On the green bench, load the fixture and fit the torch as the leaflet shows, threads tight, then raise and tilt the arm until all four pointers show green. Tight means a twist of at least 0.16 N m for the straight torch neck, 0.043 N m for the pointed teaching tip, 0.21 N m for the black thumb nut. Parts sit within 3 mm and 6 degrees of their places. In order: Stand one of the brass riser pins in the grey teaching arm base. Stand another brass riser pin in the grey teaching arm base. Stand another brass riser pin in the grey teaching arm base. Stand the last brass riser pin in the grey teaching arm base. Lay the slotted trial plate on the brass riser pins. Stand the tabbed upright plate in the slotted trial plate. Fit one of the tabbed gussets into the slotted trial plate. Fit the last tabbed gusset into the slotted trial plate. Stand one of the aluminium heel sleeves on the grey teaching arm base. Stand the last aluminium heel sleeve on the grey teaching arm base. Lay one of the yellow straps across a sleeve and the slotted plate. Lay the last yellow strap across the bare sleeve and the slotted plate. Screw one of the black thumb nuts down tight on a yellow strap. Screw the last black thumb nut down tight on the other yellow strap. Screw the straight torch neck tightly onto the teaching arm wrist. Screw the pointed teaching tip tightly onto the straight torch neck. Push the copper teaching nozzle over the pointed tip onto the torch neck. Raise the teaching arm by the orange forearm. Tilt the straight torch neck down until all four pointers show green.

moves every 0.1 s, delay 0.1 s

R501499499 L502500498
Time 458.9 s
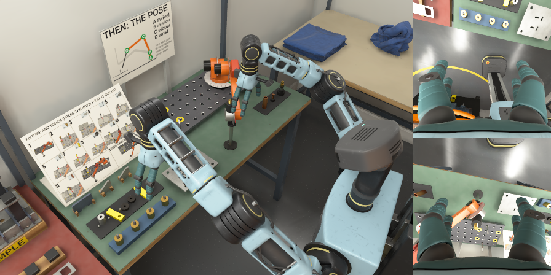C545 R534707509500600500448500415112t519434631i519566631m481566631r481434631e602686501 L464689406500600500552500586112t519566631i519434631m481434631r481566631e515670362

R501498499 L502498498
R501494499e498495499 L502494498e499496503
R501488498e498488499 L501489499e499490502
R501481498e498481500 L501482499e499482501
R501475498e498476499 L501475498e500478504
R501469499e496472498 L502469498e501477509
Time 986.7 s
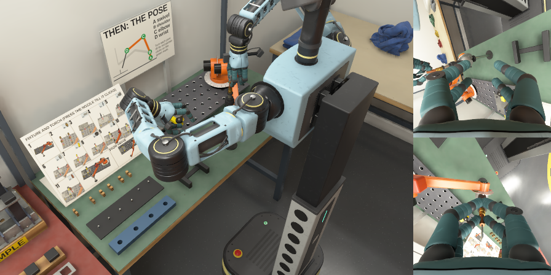C545 R525696523500600500516500401000t519495629i519506630m481509631r481491631e577627578 L478712486569567528440574470038t518527631i519473631m481473631r481527631e474665402

R501499496500525500500
R501499496500525500500
R500499496500524500500
R500500498500517501500
Ri500478487r500520488
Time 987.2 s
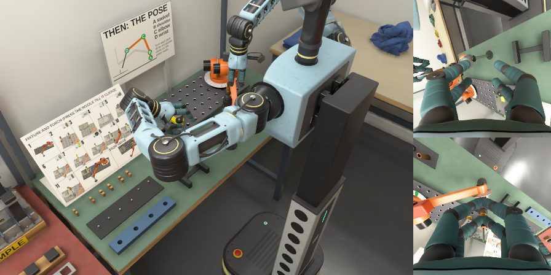C545 R525696521500600500480500402000t519495629i519506630m481506629r481497629e577623575 L478712486569567528440574470038t518527631i519473631m481473631r481527631e474665402

R502500500
hold
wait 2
Rt500511494i500481489m500481489r500518489
R501499501499498500500t500502498i500492495m500492495r500506495
R501499501499496500500t500492501i500506500m500506500r500492500
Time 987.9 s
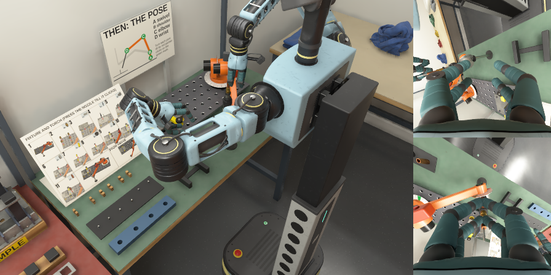C545 R525696521500600500476500403000t519495629i519506630m481506630r481496630e578622574 L478712486569567528440574470038t518527631i519473631m481473631r481527631e474665402

R501500502500490500500t500488501i500511501m500511501r500488501
R502500504500475500500t500490502i500511502r500489502
R502499507500458500500t500494501m500508502
R501499509500446500500
R500499509500444500500m500501500
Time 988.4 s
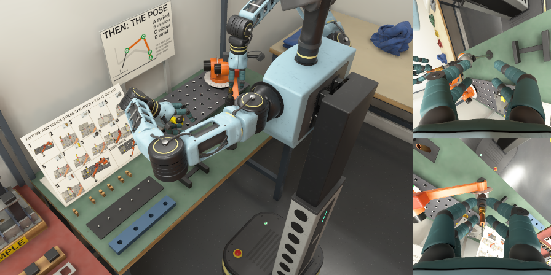C545 R525696522500600500501500400015t519484631i519515631m481516631r481485631e577625577 L478712486569567528440574470038t518527631i519473631m481473631r481527631e474665402

R500500507501460500500i500501500
hold
R501500501500493500500
hold
hold
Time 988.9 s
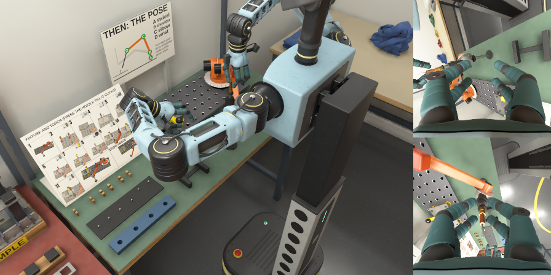C545 R524695525500600500551500414018t519483631i519517631m481517631r481483631e577630580 L478712486569567528440574470038t518527631i519473631m481473631r481527631e474665402

hold
Rt500505500i500495500m500496500r500505500
R503500500
R503500500501501501500t500505500i500495500m500496500
Rt500505500i500495500m500496500r500505500
R502499500500501500500t500505500i500495500m500496500r500505500
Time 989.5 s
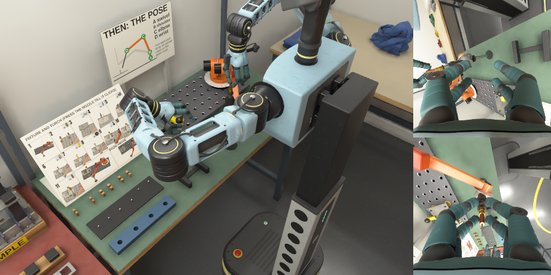C545 R525696525500600500551500414009t519488631i519513631m481513631r481487631e577630580 L478712486569567528440574470038t518527631i519473631m481473631r481527631e474665402

R502499500500501500500t500505500i500495500m500496500r500501500
R502499500500502500500t500505500i500495500m500501500r500500499
R502500499500504500500t500501499i500497499m500497499r500505498
R503500498500510500500t500506497i500490495m500489495r500513495
R503500497500517500500t500511493i500482489m500480490r500522490
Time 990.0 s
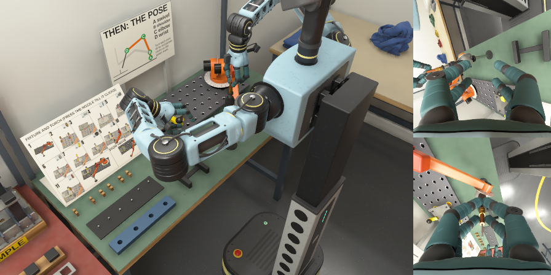C545 R525695525500600500548500412000t519494631i519508632m481512631r481488631e577630580 L478712486569567528440574470038t518527631i519473631m481473631r481527631e474665402

R503500496500522500500t500515492i500477486m500475487r500526486
R503500496500525500500t500514492m500476487
R502500495500525500500r500525486
R502500496500526500500
R502499496500525500500
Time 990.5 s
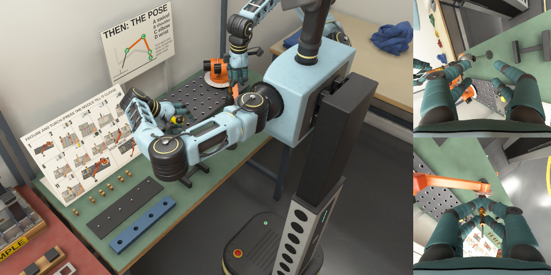C545 R525696524500600500520500402000t519495629i519505630m481510630r481491631e577627578 L478712486569567528440574470038t518527631i519473631m481473631r481527631e474665402

R502499496500525501500
R500499496500525501500
R501500496500524500500r500519489e501490492
R501500498500517500500
R501500499
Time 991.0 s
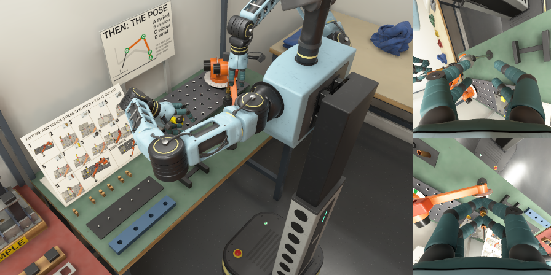C545 R525696522500600500483500401000t519495629i519505630m481506629r481496629e577624575 L478712486569567528440574470038t518527631i519473631m481473631r481527631e474665402

hold
hold
hold
R501500500499499500500t500511494i500481489m500483490r500517490
R501500501499498500500t500502498i500493495m500493496r500506496
R501500501500496500500t500492501i500506500m500506501r500492501
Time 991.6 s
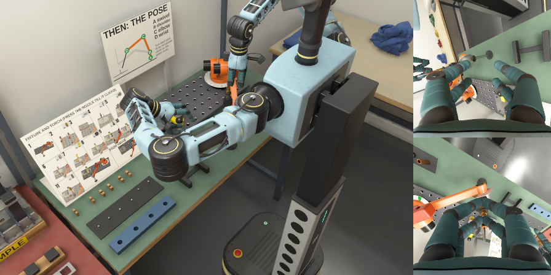C545 R525696521500600500475500403000t519495629i519505630m481506629r481496629e578622574 L478712486569567528440574470038t518527631i519473631m481473631r481527631e474665402

R501499502500491500500t500489501i500512501m500511502r500487502
R501499504500475500500t500490502m500510502
R501499507500458500500t500494501m500509502
R501499509500446500500m500504501
R501500509500444501500m500501500
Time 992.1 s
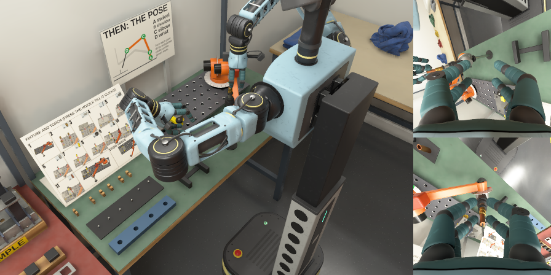C545 R525695523500600500500500400016t519484631i519516631m481516631r481484631e577625577 L478712486569567528440574470038t518527631i519473631m481473631r481527631e474665402

R500500507500459501500
hold
hold
hold
hold
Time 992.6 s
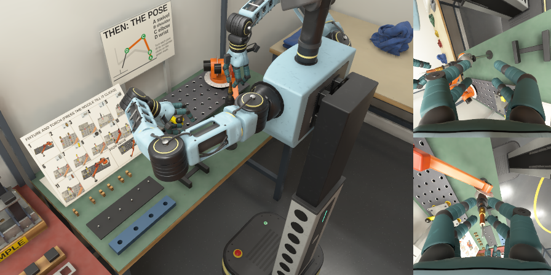C545 R524695525500600500551500414018t519483631i519517631m481517631r481483631e577630580 L478712486569567528440574470038t518527631i519473631m481473631r481527631e474665402

hold
hold
Rt500505500i500496500m500496500r500505500
hold
Rt500505500i500496500m500496500r500505500
R502499499500501500500t500505500i500496500m500495500r500505500
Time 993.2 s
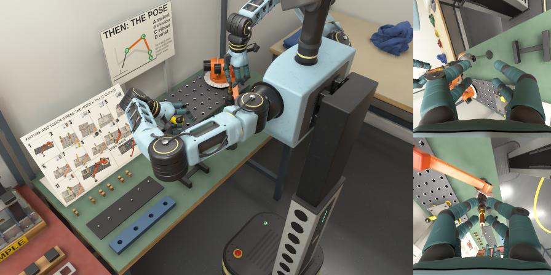C545 R524695525500600500551500414011t519487631i519514631m481514631r481487631e577630580 L478712486569567528440574470038t518527631i519473631m481473631r481527631e474665402

Rt500505500i500496500r500505500
R502500499500502500500t500505500i500496500m500496500r500501500
Rt500505500i500496500m500501500r500500499
R502500499500503500500t500504500i500496500m500501500r500500499
R502500499500510500500i500496500
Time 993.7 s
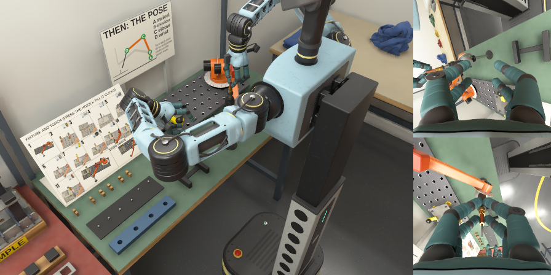C545 R525695525500600500549500413000t519494631i519509631m481512631r481487631e577630580 L478712486569567528440574470038t518527631i519473631m481473631r481527631e474665402

R503500498500518500500i500495500
R503500497500523500500t500503498i500496498m500495498r500505498
R504500496500525500500t500508496i500489494m500487495r500513495
R503500496500525500500t500514492i500481488m500478489r500521490
R502499496500525500500t500516491i500476486m500475487r500524487
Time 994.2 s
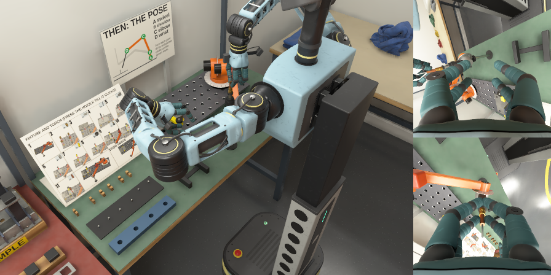C545 R525696524500600500523500403000t519496631i519507631m481511631r481490630e577628579 L478712486569567528440574470038t518527631i519473631m481473631r481527631e474665402

R502499496500525500500t500516491m500476486
R501499496500525500500
R501499496500525500500
R501499496500524500500m500477487
R501499498500517501500
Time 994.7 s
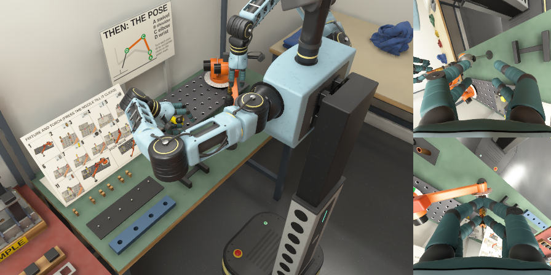C545 R525696522500600500486500401000t519496630i519507630m481509630r481492630e577625576 L478712486569567528440574470038t518527631i519473631m481473631r481527631e474665402

R500499500500509501500
Rm500481489r500516490
hold
hold
R501500500500499500500t500513493i500480489m500483491r500515492
R501500501500498500500t500503497i500491494m500494496r500504497
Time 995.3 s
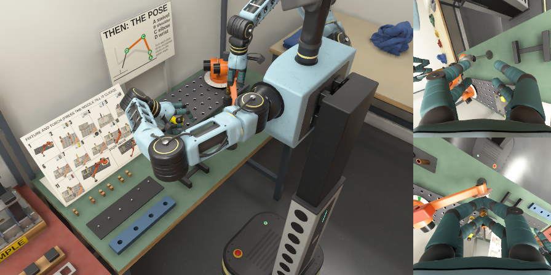C545 R525695521500600500475500403000t519496630i519507630m481506629r481496628e577623575 L478712486569567528440574470038t518527631i519473631m481473631r481527631e474665402

R502500501500496500500t500491500i500505500m500506501r500492502
R502500502500491500500t500487501i500510501m500511502r500488503
R502499504500475500500
R501499507500458500500m500509502e500511510
R501499509500445500500m500504501
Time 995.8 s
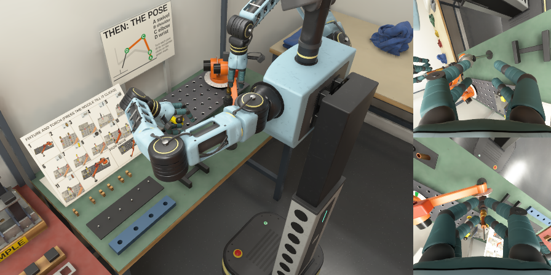C545 R525696522500600500487500401012t519485631i519513631m481514630r481487630e577624576 L478712486569567528440574470038t518527631i519473631m481473631r481527631e474665402

R500500509500444500500i500502500m500501500
R500500506500460500500
R500500503500479500500
hold
hold
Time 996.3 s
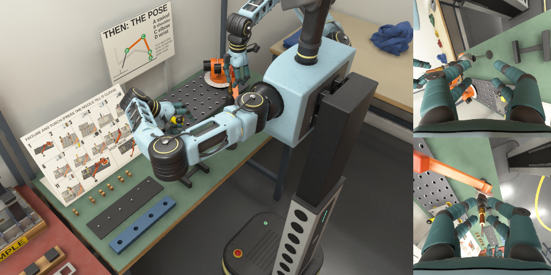C545 R524695525500600500550500413017t519483631i519517631m481517631r481484631e577630580 L478712486569567528440574470038t518527631i519473631m481473631r481527631e474665402

hold
hold
Rt500505500i500495500m500495500r500505500
hold
Rt500505500r500505500
Rt500505500i500495500m500495500r500505500
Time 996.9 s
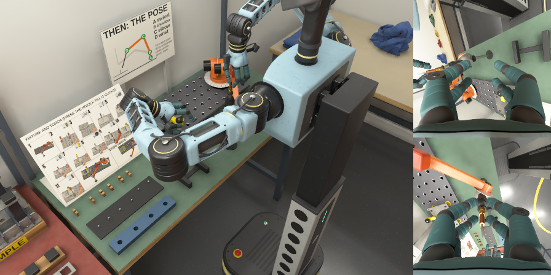C545 R524695525500600500551500414012t519486631i519514631m481514631r481486631e577630580 L478712486569567528440574470038t518527631i519473631m481473631r481527631e474665402

R502499499500501501500t500505500i500495500m500495500r500505500
Rt500505500i500495500m500499500r500501500
R502500499500502500500t500505500i500495500m500501500r500500499
R502500499500504500500i500495500
R503500499500510500500t500503498i500495497m500492497r500509496
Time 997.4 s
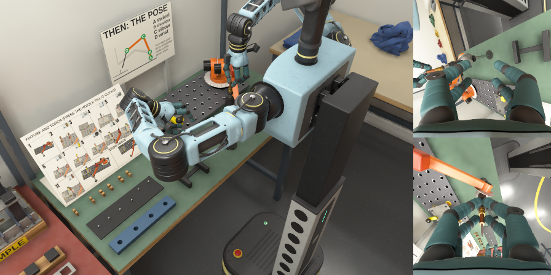C545 R524695525500600500549500413000t519493631i519508631m481512632r481488632e577630580 L478712486569567528440574470038t518527631i519473631m481473631r481527631e474665402

R503500498500517500500t500508495i500487493m500483493r500518493
R504500497500522500500t500514492i500479487m500475487r500526487
R503500496500525500500t500515491i500477486m500474485r500527485
R503500496500525500500t500514492m500474486r500526486
R502499496500526500500i500478487
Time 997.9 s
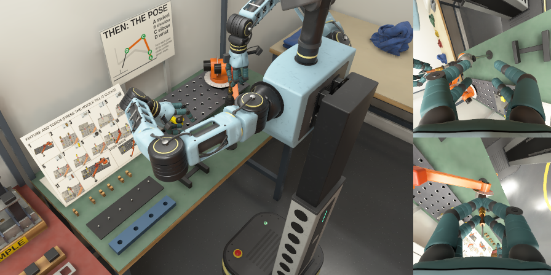C545 R525696524500600500527500404000t519495630i519506630m481510631r481490631e577628579 L478712486569567528440574470038t518527631i519473631m481473631r481527631e474665402

R502499496500525500500m500475486
R501499496500525500500
R501500496500525501500
R501500496500524500500m500480488
R501500497500517500500
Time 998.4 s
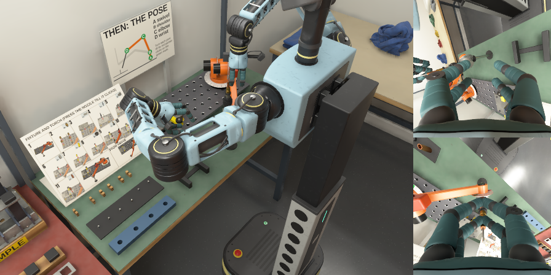C545 R525696522500600500490500400000t519496630i519506630m481505629r481496629e577624576 L478712486569567528440574470038t518527631i519473631m481473631r481527631e474665402

hold
hold
hold
hold
Rt500512494i500481489m500481490r500517490
R501500501500498501500t500502498i500492495m500493496r500506496
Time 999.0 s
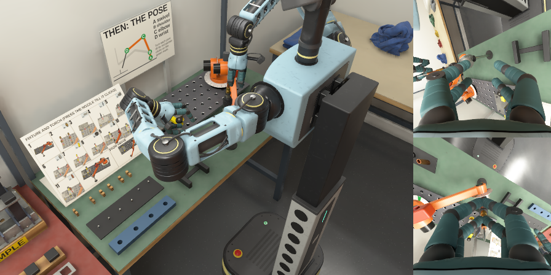C545 R525696521500600500475500403000t519496630i519506630m481506630r481496629e577623575 L478712486569567528440574470038t518527631i519473631m481473631r481527631e474665402

R501500501500495501500t500491501i500506500m500506500r500492501
R502500502500490500500t500488501i500511501m500511501r500488502
R501499505500475500500
R501499507500458500500t500494501m500508502
R501499509500446500500
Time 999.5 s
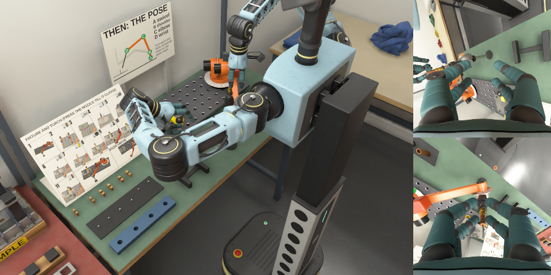C545 R525696522500600500494500400014t519484631i519515631m481515630r481486631e577624576 L478712486569567528440574470038t518527631i519473631m481473631r481527631e474665402

R501499509500445500500
R501500507500460500500r500499500
hold
R501500500
hold
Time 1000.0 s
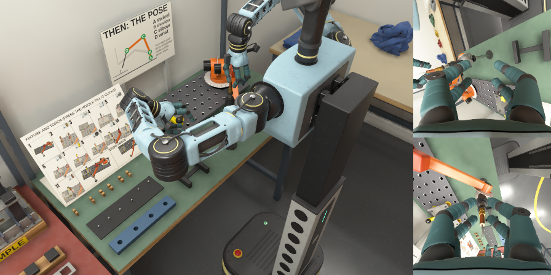C545 R525696525500600500550500414017t519483631i519517631m481517631r481483631e577631581 L478712486569567528440574470038t518527631i519473631m481473631r481527631e474665402

hold
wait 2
Rt500505500i500495500m500494500r500505500
hold
Rt500505500m500494500r500505500
Rt500505500i500495500m500494500r500505500
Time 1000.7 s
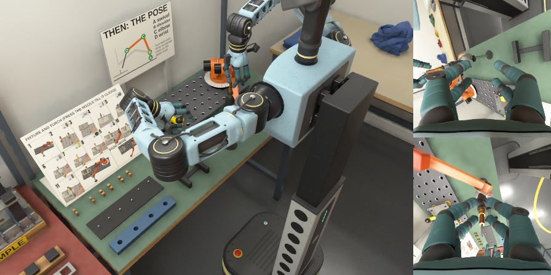C545 R524695525500600500551500414011t519486631i519514631m481514632r481486631e577631580 L478712486569567528440574470038t518527631i519473631m481473631r481527631e474665402

R501499499500501500500t500505500i500495500m500494500r500506500
Rt500505500i500495500m500499500r500501500
R501500499500502500500t500505500i500495500m500499499r500500499
R502500499500504500500t500501499i500499499m500495498r500504498
R502500499500510500500t500504498i500494497m500488496r500512496
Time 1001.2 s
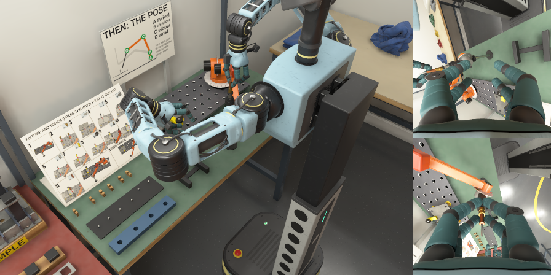C545 R524695525500600500550500413000t519493631i519508631m481511632r481487632e577630580 L478712486569567528440574470038t518527631i519473631m481473631r481527631e474665402

R503500498500517500500t500509495i500485492m500480491r500520492
R503500497500523500500t500515492i500478487m500473485r500527486e502490494
R503500496500525500500t500515492i500478487m500472484r500528485
R503500496500525500500t500514492
R502500496500525500500
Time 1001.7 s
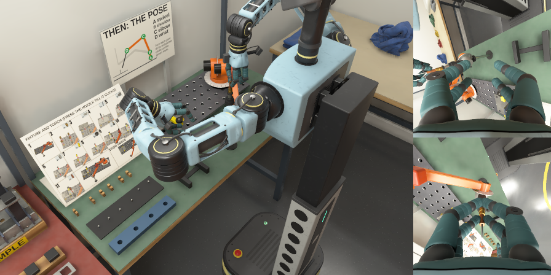C545 R525695524500600500527500404000t519495630i519505630m481509632r481490632e577628578 L478712486569567528440574470038t518527631i519473631m481473631r481527631e474665402

R502500496500525500500
R501500496500526501500r500526485
R500499496500526501500i500478487
R501499496500524500500
R501500498500517500500r500521487
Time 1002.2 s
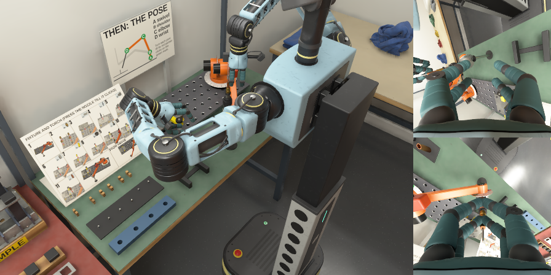C545 R525696522500600500490500401000t519495630i519506630m481504630r481495630e577624576 L478712486569567528440574470038t518527631i519473631m481473631r481527631e474665402

R501500499
hold
hold
hold
R501500501500499500500t500511494i500481489m500480488r500519489
R501500501500498500500t500502498i500492495m500492495r500507495
